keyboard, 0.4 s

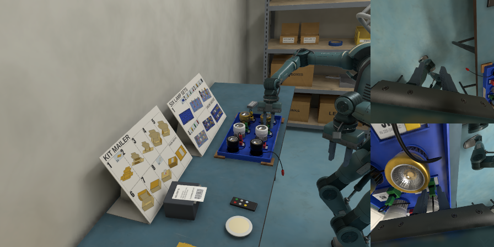R 345 754 1318, -12 95 -29, 92 0 -38, 23. L 457 626 826, 0 100 0, -61 0 80, 39. Base. Camera 1605, -5 47 88, 100 10 0

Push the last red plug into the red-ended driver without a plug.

R> x3
